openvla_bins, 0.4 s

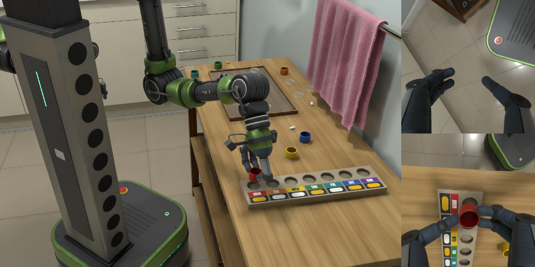R 145 110 1023, 2 82 58, -31 -55 78, 25, tips 0 -21 129, 12 21 130, -12 21 131. L -437 -137 1660, 18 61 77, -42 76 -50, 49, tips 0 34 146, 12 -33 147, -12 -33 147. Base. Camera 1482, -3 -83 -55

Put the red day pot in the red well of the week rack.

128 127 129 128 128 128 22 128 128 128 128 128 128 128 128 128 128 128 128 128 128 128 100 128 128 128 128 128 128 128 128 128 128 128 128
